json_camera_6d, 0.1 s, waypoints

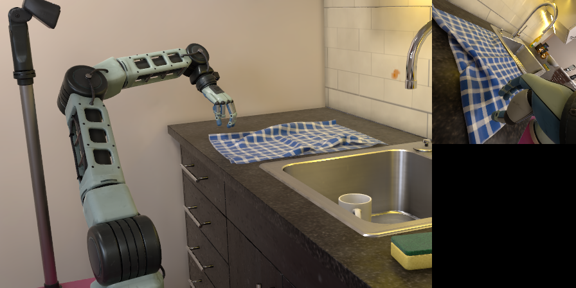R 27 -65 1815, 7 97 22, 70 11 -70, 31, tips 13 18 105, 21 62 106, 6 62 106, -8 34 52, -18 33 49. Camera 1328, -6 -97 -23
{"arm": {"position": [0.027, -0.065, 1.815], "rotation": [0.707, -0.209, 0.676, 0.704, 0.107, -0.702], "gripper": 0.031, "thumb": [0.013, 0.018, 0.105], "index": [0.021, 0.062, 0.106], "middle": [0.006, 0.062, 0.106], "ring": [-0.008, 0.034, 0.052], "little": [-0.018, 0.033, 0.049]}}

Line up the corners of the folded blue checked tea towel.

{"arm": {"position": [0.052, -0.072, 1.811], "rotation": [0.706, -0.210, 0.677, 0.704, 0.107, -0.702], "gripper": 0.035, "thumb": [0.013, 0.018, 0.104], "index": [0.020, 0.061, 0.105], "middle": [0.005, 0.061, 0.105], "ring": [-0.008, 0.034, 0.054], "little": [-0.017, 0.032, 0.050]}}
